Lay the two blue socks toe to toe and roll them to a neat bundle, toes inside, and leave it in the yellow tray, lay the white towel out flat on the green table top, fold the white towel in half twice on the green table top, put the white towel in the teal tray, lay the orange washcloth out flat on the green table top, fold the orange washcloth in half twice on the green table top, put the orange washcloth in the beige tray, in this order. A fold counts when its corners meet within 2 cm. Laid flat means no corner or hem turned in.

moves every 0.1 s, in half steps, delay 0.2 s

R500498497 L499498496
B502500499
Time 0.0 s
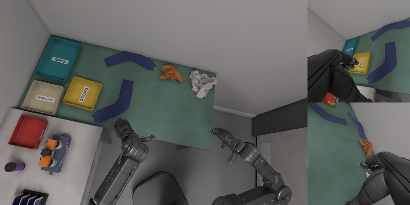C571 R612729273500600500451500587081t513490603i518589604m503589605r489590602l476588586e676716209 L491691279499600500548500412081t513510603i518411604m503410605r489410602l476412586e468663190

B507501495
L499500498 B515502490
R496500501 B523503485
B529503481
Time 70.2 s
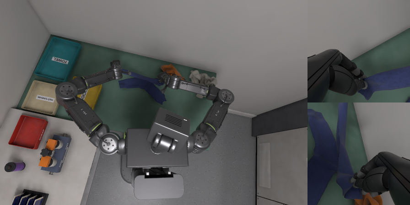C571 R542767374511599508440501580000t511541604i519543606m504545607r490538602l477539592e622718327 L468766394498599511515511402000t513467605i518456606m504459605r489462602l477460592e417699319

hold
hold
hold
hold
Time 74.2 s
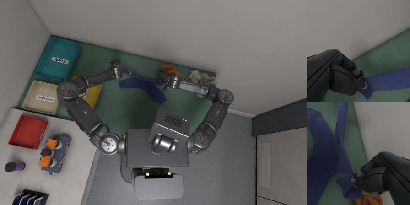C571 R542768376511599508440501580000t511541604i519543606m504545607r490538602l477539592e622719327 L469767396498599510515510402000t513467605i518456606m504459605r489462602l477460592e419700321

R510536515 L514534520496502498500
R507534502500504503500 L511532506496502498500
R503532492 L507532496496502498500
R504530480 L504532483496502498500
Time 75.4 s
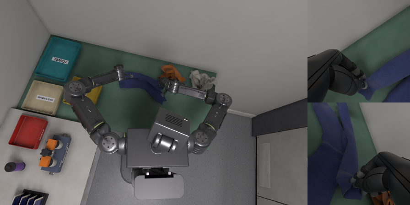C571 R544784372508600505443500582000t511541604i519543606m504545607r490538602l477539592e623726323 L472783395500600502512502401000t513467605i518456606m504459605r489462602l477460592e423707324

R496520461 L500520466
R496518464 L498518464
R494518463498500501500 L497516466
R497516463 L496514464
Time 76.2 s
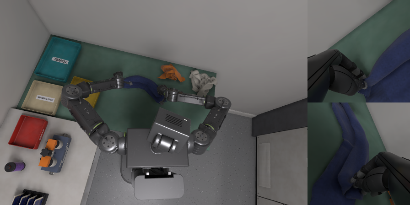C571 R543791360507600504443501582000t511541604i519543606m504545607r490538602l477539592e625732320 L472790384500600501512501401000t513467605i518456606m504459605r489462602l477460592e419710321

hold
L499502493
hold
hold
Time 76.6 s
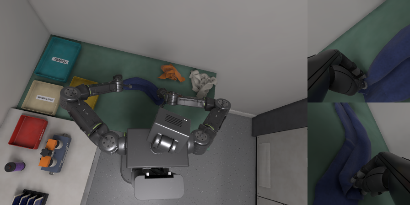C571 R542793356506600504442500582000t511541604i519543606m504545607r490538602l477539592e625733318 L471791380500600501512501401000t513467605i518456606m504459605r489462602l477460592e417712319

R500498497
R500494497 L502494496
R496474498501500502500e501484507 L505470496503500497500e496482498
R492452499501498504500 L507444496506500495500
R486436499502496506500 L512426495508500493500
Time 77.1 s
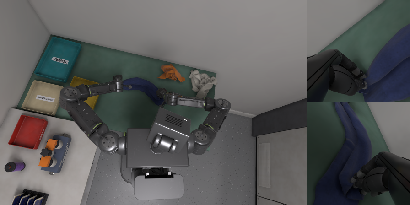C571 R542792355506600504442500582000t511541604i519543606m504545607r490538602l477539592e626733318 L471791379500600501512501401000t513467605i518456606m504459605r489462602l477460592e417712319

R483430502504496507500 L513420494508500493500
R483430504504496507500 L516420494508500493500
R484432506502496506500e502484509 L519422494509500492500e490470488
R482434507501496507500e497470515 L520426493509500492500
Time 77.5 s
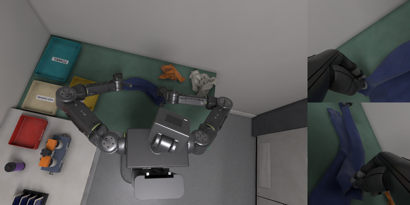C571 R540783356503600505441497581000t511541604i519543606m504545607r490538602l477539592e626730320 L473780379503600505512504401000t513467604i518456606m504459605r489462602l477460592e415707317

R481438508500496506500 L523428490509500492500
R479438513501496504500 L529430491509500492500
R480440514501496504500 L533432490506500492500
R479444515501496504500 L538434491506500492500
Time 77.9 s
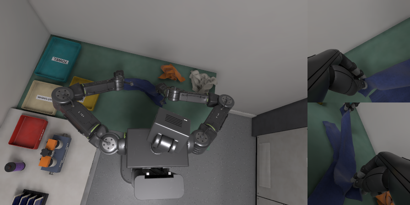C571 R537773357499600506440495579000t511541604i519543606m504545607r490538602l477539592e626725322 L476768378507599510512509401000t513467604i518456606m504459605r489462602l477460592e413703315

R479446518501496504500 L540436492506500492500
R477446520501498504500 L543440489508500491500
R477450520500498506500 L542444488508500491500e515478511
R483462514501498504500 L532460488
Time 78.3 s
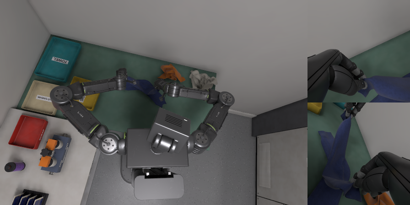C571 R533764360497600506438493578000t511541604i519543606m504545607r490538602l477539592e624721325 L482758377512598514513512402000t513467604i518456606m504459605r489462602l477460592e413700315

hold
hold
hold
hold
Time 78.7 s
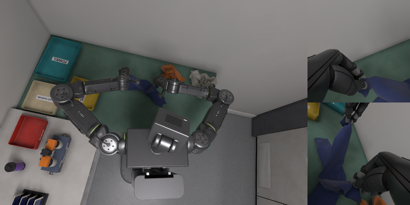C571 R531758363495600506437492577000t511541604i519543606m504545607r490538602l477539592e622719327 L487752376515598516513514402000t513467604i518456606m504459605r489462602l477460592e415697316

hold
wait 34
R499510508e495496504 L502508506498500501500
R499520517499502498500 L503518513495500504500
R498530523497502497500 L503528519494500505500
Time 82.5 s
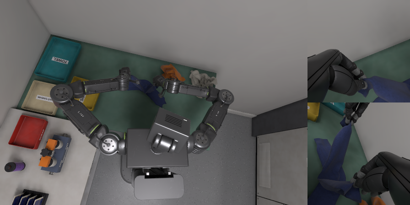C571 R530758363495600507437492577000t511541603i519543606m504545607r490538602l477539592e622719327 L487752376515597516513514402000t513467604i518456606m504459605r489462602l477460592e415696316

R499532520496502498500 L500532521494500505500
R499534514496502498500 L499536517494500505500
R501536507497502497500 L498538513494500505500
R504536499497504497500 L492538507494500505500
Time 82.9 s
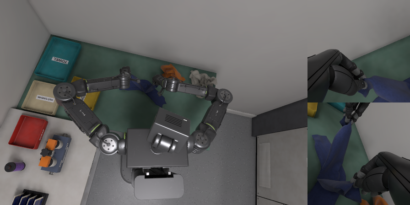C571 R530763366496600505438494578000t511541603i519543606m504545607r490538602l477539592e620719328 L487756379513598513513511402000t513467604i518456606m504459605r489462602l477460592e417698318

R508536491499504496500 L484538500494500505500
R514536483499504496500 L478542495495500507500
R520534475499504496500 L469544492495502507500e492512494
R525534468498506494500 L465544490495502507500
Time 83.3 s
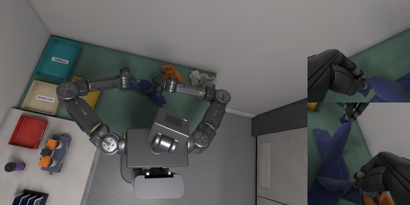C571 R531769366498600503439496579000t511541603i519543606m504545607r490538602l477539592e619722328 L486763380510599510513508401000t513467604i518456606m504459605r489462602l477460592e418700320

R528536465 L462544490494500505500
R527536464498506494500 L465544490494500505500
R524536466498504494500 L467544492497500505500
R521534469499504496500 L471544491497500505500
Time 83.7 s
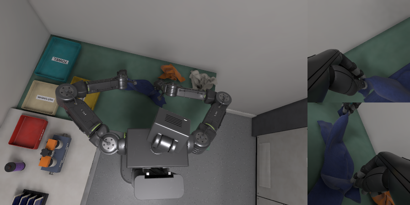C571 R535775362501600503441498581000t511541603i519543606m504545607r490538602l477539592e622724326 L480770379507600507512506401000t513467604i518456606m504459605r489462602l477460592e417702318

R518536469499504496500 L475542490497500505500
R516536470 L478540490
R513536473500502497500 L479540491497500503500e499512498
R513536475503502497500 L481542493497500503500
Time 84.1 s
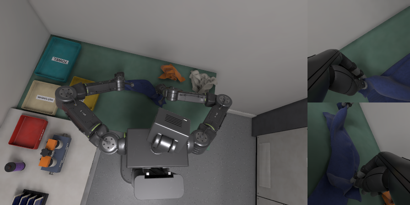C571 R538780357503600502443500582000t511541603i519544606m504545607r490538602l477539592e624727323 L475777378504600504512504401000t513467604i518456606m504459605r489462602l477460592e415705317

R512538477 L482542492495500504500
R512538477503504497500 L484542493
R510538475 L485540495498500504500
R509538477 L486540493498500504500
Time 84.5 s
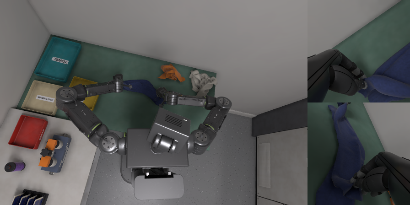C571 R540787353505600503444500583000t511541603i519544606m504545607r490538602l477539592e625731320 L472784377502600502512502401000t513467604i518456606m504459605r489462602l477460592e415708317

R507536478500502497500 L489538494498500504500
R504526483 L492526494
R502514490 L496514495498500501500
hold
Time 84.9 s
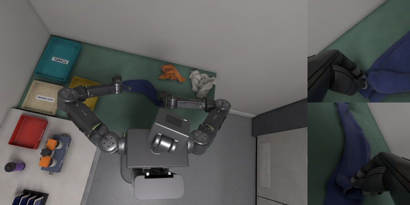C571 R542793350506600503445500584000t511541603i519544606m504545607r490538602l477539592e626734318 L470791376500600501512501401000t513467604i518456606m504459605r489462602l477460592e415711317

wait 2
Rt508537473i496475486l500501500 Lt506459473i497526486r500499500
R502500496t506524484i498485492m500492494r499507501l498506501 Lt504471484i498516492m500503496r499492501l498494501
R503500495t502497498i499505499m500508498r499517501l497515502 Lt500499498i500492500m500488500r499481502l497483502
R505500493t502474501i499520499m500517499r499524500l500524500e504494499 Lt500521501i500480500m500479501r500474501l499473500
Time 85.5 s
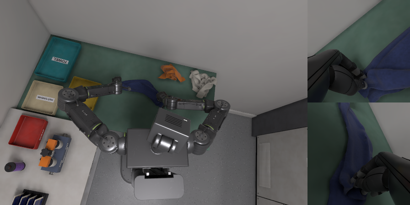C571 R542794349506600503445501584000t511541603i519544606m504545607r490538602l477540592e626735317 L470792376500600501512501401000t513467604i518455606m504459605r489462602l477460592e415712317

R506500492t503469502i500519500m501519499r500518500 Lt500526500i499481499m500476500r500480500
R506500492t502472501i500519499m501515499r501509499 L499498498500502500500i499482499r501490498
R506496492500496503500t500489500i500507500m500506499r501506499l501507499 L499488498500506500500t500509499i500492499m500492499r501494498l502494499
R508490493498492504500t500498500m500501500 L496474498500512500500t500502500m500498500r501496499
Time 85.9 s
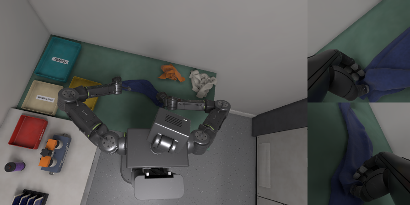C571 R542794349506600503445501584024t513523604i517559606m503560606r489560603l476561593e626735317 L470792376500600501512501401029t513481605i518440606m503439606r489438604l475436593e415711317

R509482492497490505500i500499500 L493456498500518500500
R509472492497488505500 L489442499500520500500e479462479
R511462491497488505500 L483436502500520500500m500501500
R511454491497488505500 L481436503500522500500
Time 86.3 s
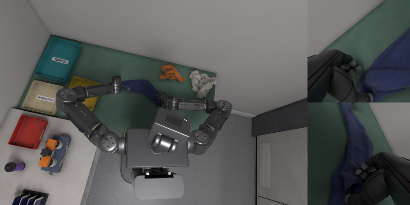C571 R543793348505600503443500582042t513512604i517566605m503566605r490566602l477568592e628733316 L469789376500600501506501400046t513490604i518432605m503431605r490432602l477430592e414709315

R512448492495488504500 L479444503502530499500
R512444492497488505500 L475452505502538499500
R508458493 L470460505503544497500
L466462506503546497500e472486455
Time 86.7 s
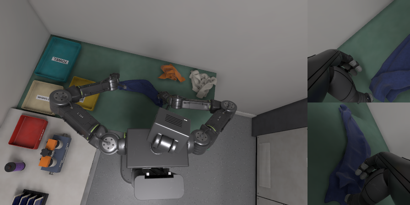C571 R545786346502600501437500578041t513512604i517566605m503566605r490566602l477568592e632728314 L466779377500600501493501400045t513490604i518432605m503432605r490432602l477430592e410703311

Re503490503 L460464505506546498500
R502496499 L455466509506546498500e477500461
L452468512506548498500
L448472513506548498500
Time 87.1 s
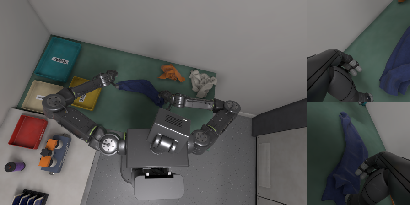C571 R546781346500600500435500576041t513512604i517566605m503566605r490566602l477568592e634725313 L461773377501600502469502405045t513490604i518432605m503432605r490432602l477430592e405700304

L442474515506548498500
L438474517506546498500
L432476516506548498500
L429480516505548496500
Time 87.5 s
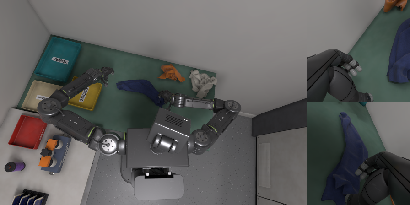C571 R546781346500600500435500576041t513512604i517566605m503566605r490566602l477568592e634724313 L453769380503600504446505416045t513490604i518432605m503432605r490432602l477430592e402700299

L425484517505550496500
L428488517505546496500
L449490512506534498500
L473494505
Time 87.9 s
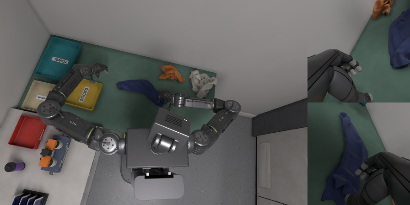C571 R546781346500600500435500576041t513512604i517566605m503566605r490566602l477568592e634724313 L442766382505600504426507433045t513490604i518432605m503432605r490432602l477430592e402704298

hold
hold
L502498499500502500500
hold
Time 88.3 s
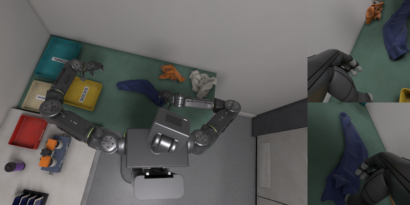C571 R546781346500600500435500576041t513512604i517566605m503566605r490566602l477568592e634724313 L435765384508600506417509444045t513490604i518432605m503432605r490432602l477430592e403706300

hold
hold
hold
hold
